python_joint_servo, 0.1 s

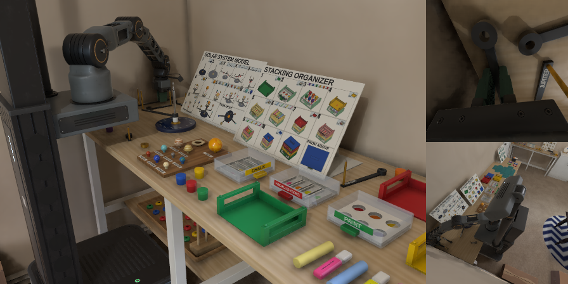R joints -38 76 52 3 50 38, 532 380 782, 0 5 -100, -3 -100 -5, 12. Torso joints 545. Base. Camera -358 -1300 1285, 54 76 -37, 81 -59 -2
arm.servo_j([-0.664, 1.328, 0.909, 0.056, 0.871, 0.659])
arm.gripper.move(0.012)
torso.move(0.545)
base.move(0.000, 0.000, 0.000)

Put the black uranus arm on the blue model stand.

arm.servo_j([-0.659, 1.253, 0.972, 0.056, 0.885, 0.655])
arm.gripper.move(0.000)
